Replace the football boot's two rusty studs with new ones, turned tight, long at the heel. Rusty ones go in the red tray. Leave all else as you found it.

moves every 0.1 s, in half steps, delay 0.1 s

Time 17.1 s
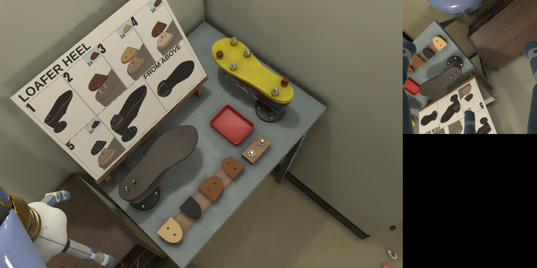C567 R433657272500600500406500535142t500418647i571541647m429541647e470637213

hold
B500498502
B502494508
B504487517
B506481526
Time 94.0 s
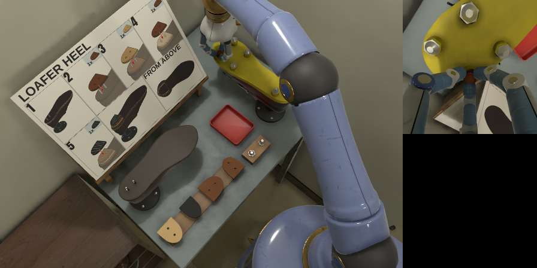C567 R500711404501600499465499406012t500486647i512507647m488507647e538636334

R502498499501418502500
R500498500500430500500
R500498500500460500500
hold
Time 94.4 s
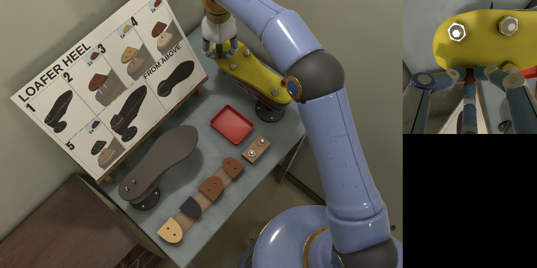C567 R500711404501600500512500401012t500486647i512507647m488507647e540636335

hold
R500500500500500500500
R500498500
hold
R500496500
hold
R500500500
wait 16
Rt500505498i493496497m507496497
Rt500501499i498499499m502499499
Rt500499500i501500500m499500500
Rt500498500i501501500m499501500
Rt500498500i502501500m498501500
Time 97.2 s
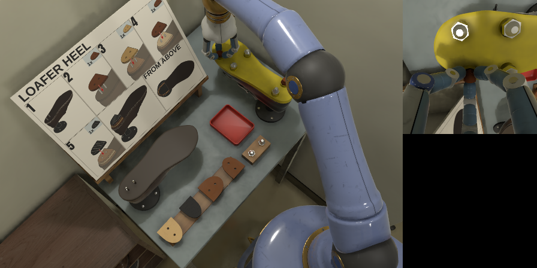C567 R500711404501600500512500401017t500484647i514508647m486508647e540636335

hold
hold
hold
hold
Rm500500499
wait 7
R500500500500508500500
R500500500500530500500
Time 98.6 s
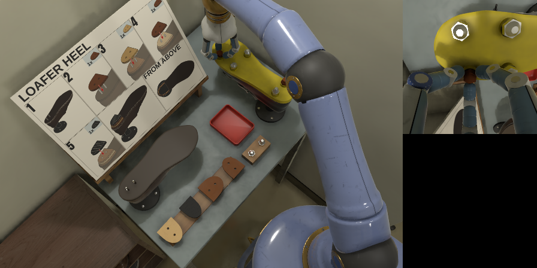C567 R500711404501600500512500401018t500483647i515509647m485508646e540636335

R500500500500552500500
R502498499500564500500
R500498500500566500500
R500500500500564500500
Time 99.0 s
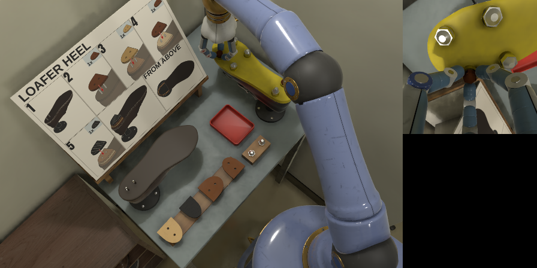C567 R500711404500600499469500405019t500483647i515509647m485508646e539636334

R500500500499564498500
R502500499499564498500
R502500499502564499500
R500500500502564499500
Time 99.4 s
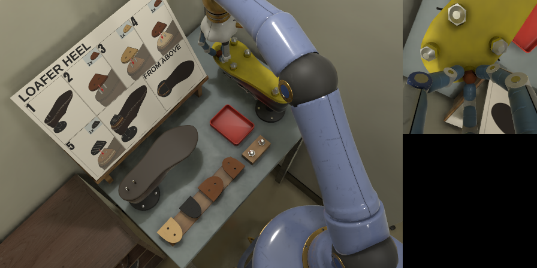C567 R501711404501600499434500425019t500482647i515509647m485508646e537636333

R500498500500564500500
R500500500500564500500
R500500500500564500500
R498498501500564500500
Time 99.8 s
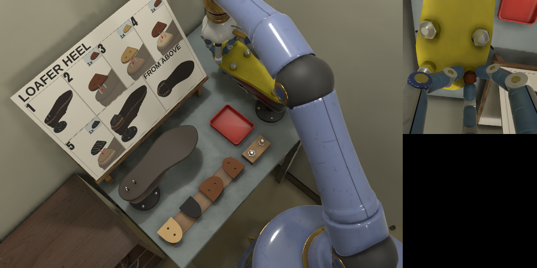C567 R501711404501600499407500462019t500482647i515509647m485508646e535635332

R501498502500564500500
R500500500500564500500
R500500500500564500500
R500500500499562498500
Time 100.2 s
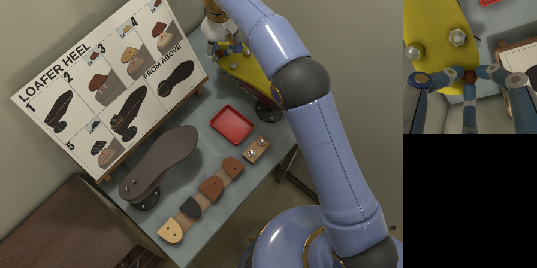C567 R501711405500600499401500514019t500482647i515509647m485508646e533636331

R500500500499564498500
R499500498500564500500
R500500500500564500500
R502500499500564500500
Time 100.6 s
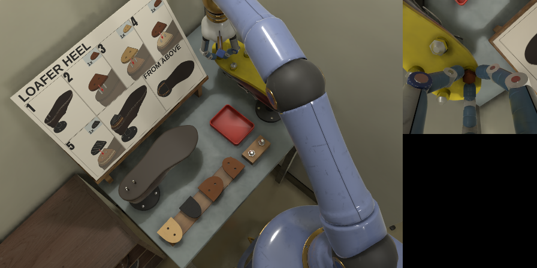C567 R501711405500600499418501557019t500482647i515509647m485508646e531636331

R500500500500562500500
R502498499502562499500
R502500499502564499500
R500500500500564500500
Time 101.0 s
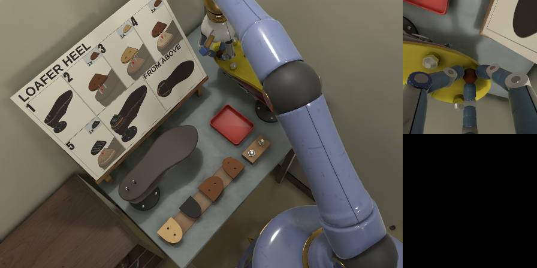C567 R501711404500600499452501588019t500482647i515509647m485509647e529636330

R500500500500564500500
R500500500500556500500
R500498500500532500500
R500498500500512500500
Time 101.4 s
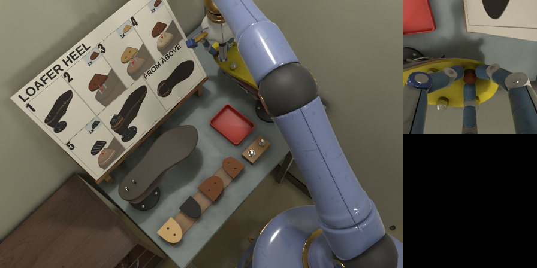C567 R501711404500600499486501599019t500482647i515509647m485509647e528636329

hold
hold
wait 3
Rt500504500i496497499m503498500
Rt500505500i495497499m504498500
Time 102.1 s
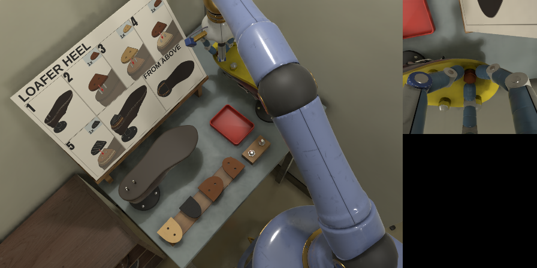C567 R501711404500600499488501599019t500483647i515509647m485508647e528636329

Rt500505500i495497500m504498500
Rt500502499i498499499m502499499
Rt500504497i494497496m506497496
Rt500508496i490494494m510494494
Rt500508496i490494494
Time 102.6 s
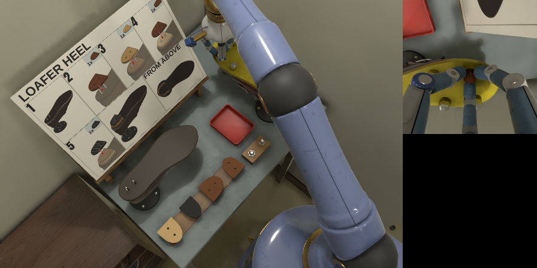C567 R501711404500600499488501599013t500485647i513507647m487507646e528636329

hold
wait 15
R500500500500490500500
R500500500500460500500
R500498500500432500500
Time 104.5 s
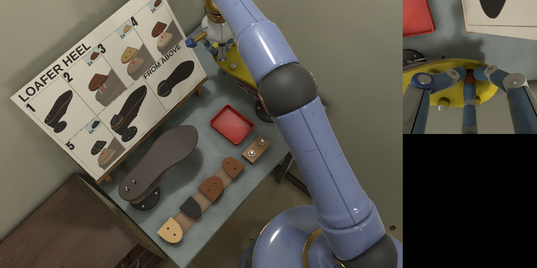C567 R501711404500600499476501597012t500486646i512507646m487507646e528636329

R502498499500420500500
R502500499500416500500
R500500500498416501500
R500498500498418501500
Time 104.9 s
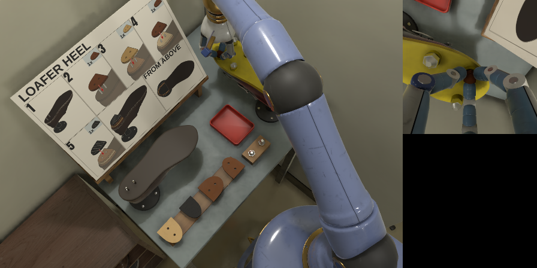C567 R501711404500600499431501573012t500486646i512508646m487507646e530636330

R500498500500418500500
R500500500500418500500
R500500500500418500500
R500498500498418501500
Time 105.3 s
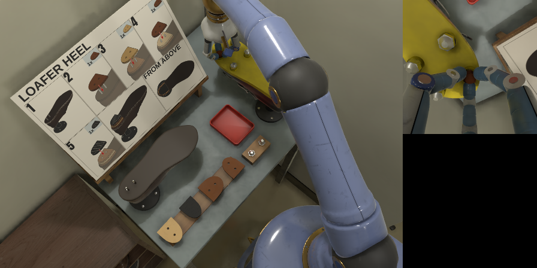C567 R501711405501600499401501514012t500486646i512507646m487507646e533636332

R502498499498416501500
R500500500500418500500
R500498500501418502500
R500498500501416502500i492493495m510496495
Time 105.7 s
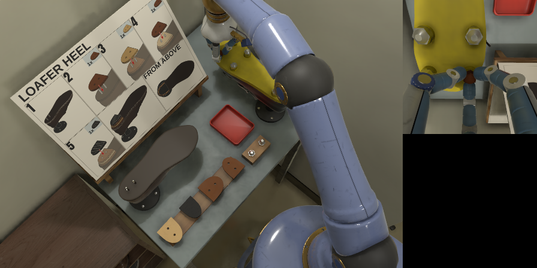C567 R501711405501600499410500456012t500486646i512507646m487507646e536636333

R500500500500416500500
R500498500500418500500
R500498500500418500500
R502500499500418500500
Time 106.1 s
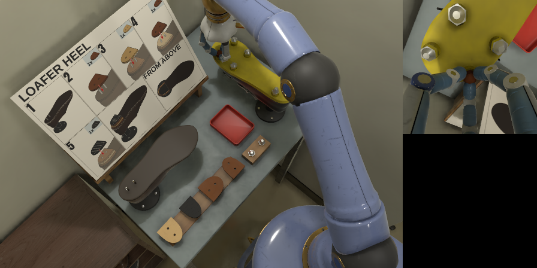C567 R500711404501600500451500413012t500486646i512507646m487507646e538636334

R502500499500418500500
R500498500498416501500
R500498500498428501500
R500500500500456500500
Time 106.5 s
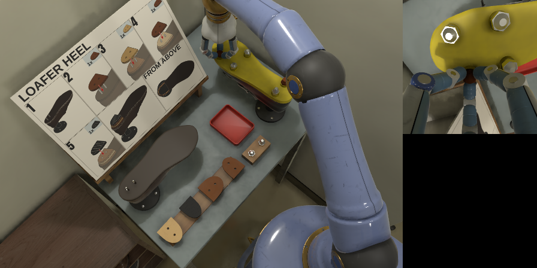C567 R500711404501600499506499400012t500486646i512507646m487507646e541636335

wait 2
R500500500500500500500
R500498500
hold
R500496500
hold
R500500500
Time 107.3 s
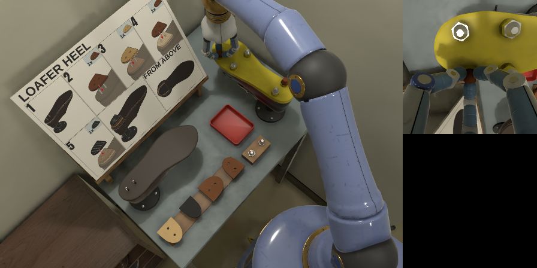C567 R500711404501600500513500401014t500485646i513508646m487507646e541636335

hold
hold
hold
hold
hold
hold
hold
Ri491495495
hold
hold
hold
hold
hold
hold
hold
hold
Rt500505498i494496497m506497497
Rt500501499i499499499m501499499
Rt500499500i501500500m499500500
Rt500498500i501501500m499501500
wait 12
R500500500
hold
hold
R500500500500508500500
R500500500500530500500
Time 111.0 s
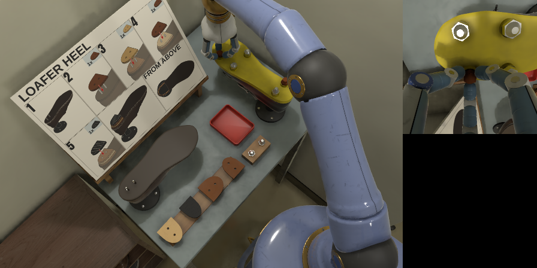C567 R500711404501600500512500401017t500484646i514508646m486508646e541636335

R500500500500552500500
R500500500500562500500
R500500500500564500500
R500500500500566500500
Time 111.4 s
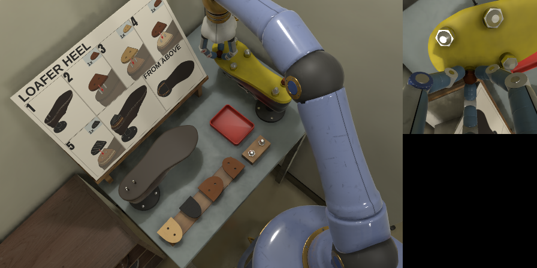C567 R500711404501600499476500403017t500484646i514508646m486509646e540636335

R500500500500564500500
R500500500499564498500
R499500498499564498500m500498499
R500500500502564499500
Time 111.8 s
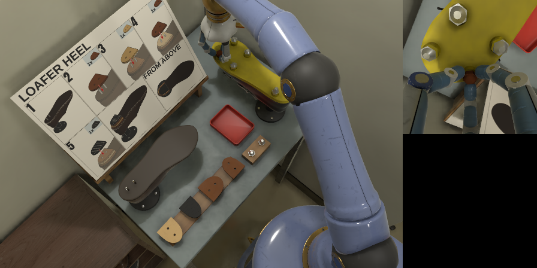C567 R500711405501600499430500429017t500483646i514509647m486509646e537636334

R500500500502562499500m501499500
R500498500500562500500
R500500500500564500500
R500500500500564500500
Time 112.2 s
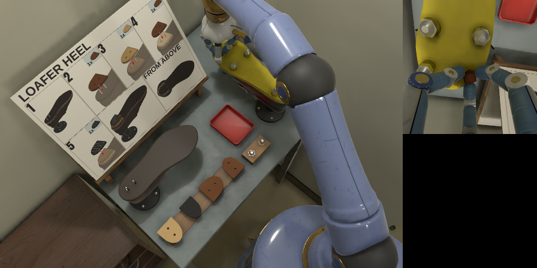C567 R501711405501600499408500462017t500484646i514509647m486508646e536636333

R500500500500564500500
R500500500500564500500
R502500499500564500500
R499500498500564500500t500501499
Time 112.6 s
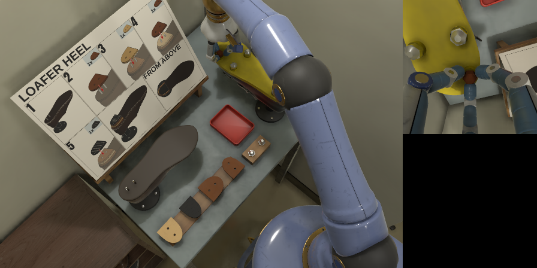C567 R501711405500600499401500513018t500483647i515509647m486509647e534636332

R499498498500564500500m500499499
R500498500499564498500t500502499
R502500499500564500500
R500500500500564500500t500500501
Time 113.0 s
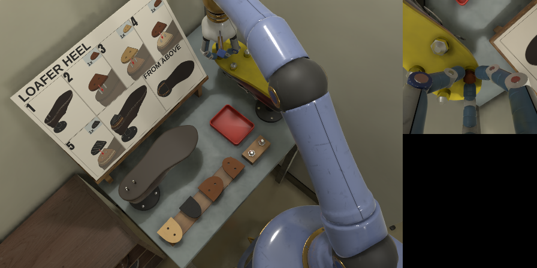C567 R501711405500600499417501556016t500484646i514509646m486508646e532636331

R500500500500564500500
R501500502500564500500
R500500500500564500500t500501500
R500500500500564500500t500501499m501499500
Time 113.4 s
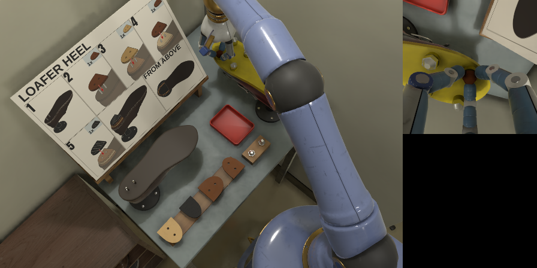C567 R501711405500600499446501584018t500483647i515508647m486508646e531636331

R500500500500564500500
R499500498500558500500t500502499
R500498500500534500500
Rt500501500
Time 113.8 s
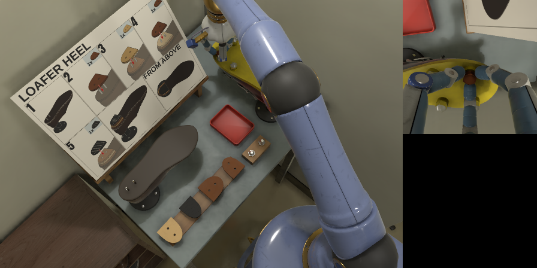C567 R501711404499600499487501599017t500484646i514509646m486508646e529636330

hold
R502500499
hold
hold
hold
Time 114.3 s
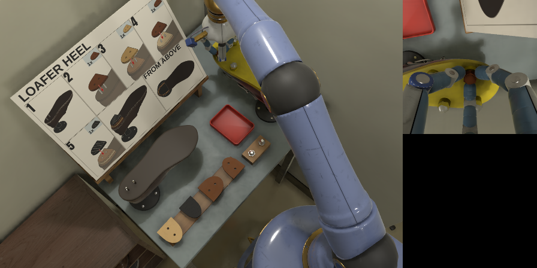C567 R501711404499600499487501599016t500485647i514508647m486508646e529636329

Rt500504500i497498500m503498500
Rt500505500i496497500
Rt500501500i500499500m499500500
Rt500503498i496497498m504498498
Rt500506496i492495495m508495495
R500500500t500506497i493496496m507496496
Rt500505498m506497497
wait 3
Rt500505497m506496497
Ri493496496
hold
Rm507496496
hold
Rt500506497i493495496
hold
Rm508496496
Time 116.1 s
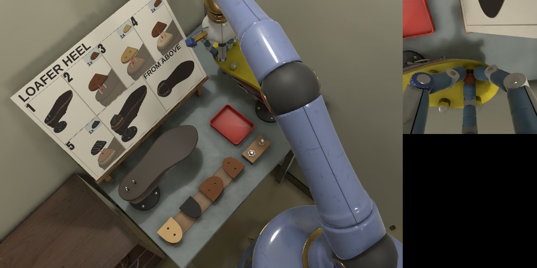C567 R501712404499600499487501599013t500486646i512507646m487507646e529636330

Ri492495496
hold
Rt500507497
Ri492495495
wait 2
R500498500500490500500
R500498500500460500500
R500498500500432500500
R500498500500420500500
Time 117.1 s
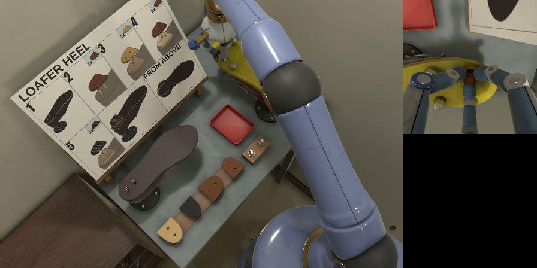C567 R501712404499600499469501595013t500486646i512508646m487507646e530636330

R500498500500418500500
R500498500500418500500
R500498500500416500500
R502498499500416500500
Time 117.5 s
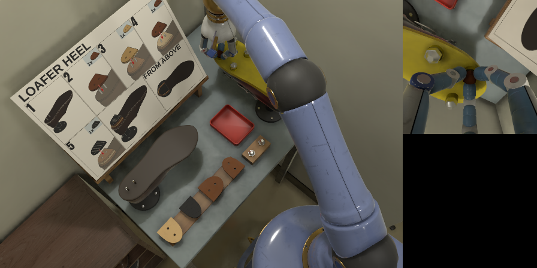C567 R501712405500600499421501561013t500486646i512508646m487507646e532636331

R502498499500418500500
R500498500498418501500
R500498500498418501500
R500498500500418500500
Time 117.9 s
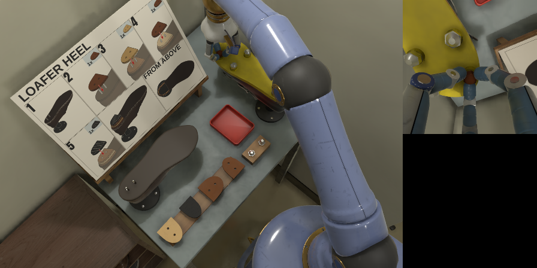C567 R501711405501600498400501499013t500486646i512508646m487507646e535636333

R500498500501418502500
R500498500500418500500
R500498500500418500500
R500498500500416500500
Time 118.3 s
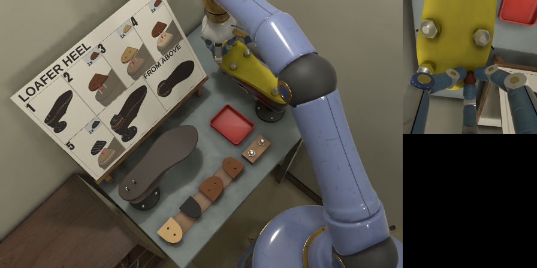C567 R501711405501600499414501449013t500486646i512508646m487507646e537636333

R500498500498416501500
R500498500498416501500
R500498500500418500500
R500498500501418502500
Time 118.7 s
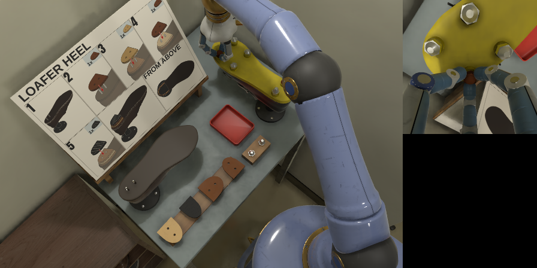C567 R500711404501600499465500406013t500486646i512508646m487507646e539637335

R500498500501418502500
R500498500500426500500
R500498500500458500500
hold
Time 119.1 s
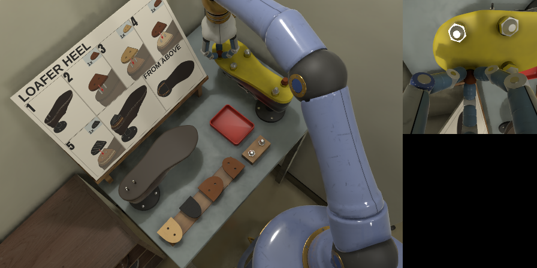C567 R500711404501600500511500401013t500486646i512508646m487507646e541636335

hold
R500500500500500500500
R500498500
hold
R500496500i493494496m509496495
hold
R500500500
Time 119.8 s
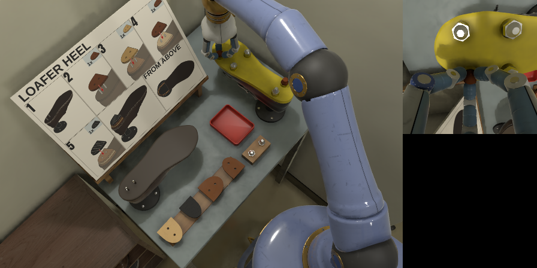C567 R500711404501600500513500401013t500486646i512508646m487507646e542636335

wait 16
Rt500504498i494496497m506496497
Rt500501499i498499499m502499499
Rt500499500i501500500m499500500
Rm499501500
hold
hold
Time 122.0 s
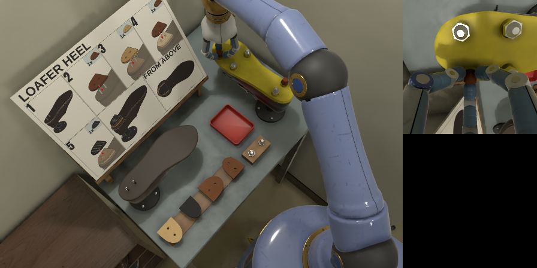C567 R500711404501600500513500401016t500485646i514508646m486508646e542636335

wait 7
R500498500
hold
Ri499499499
R500498500
hold
hold
R500498500500504500500t500501499
R500498500500526500500
R499498498500550500500
R499500498500562500500
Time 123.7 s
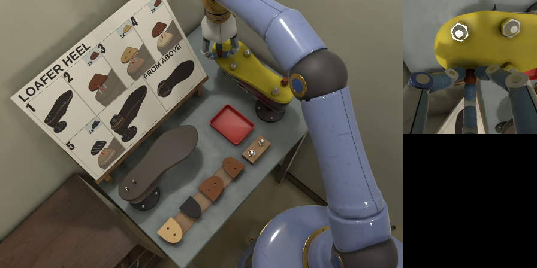C567 R500711404501600500501500400016t500485646i514508646m486509646e541636335

R502500499500564500500m501499500
R502500499500564500500t500501500
R500500500499564498500
R500500500499564498500i498501500m502499499
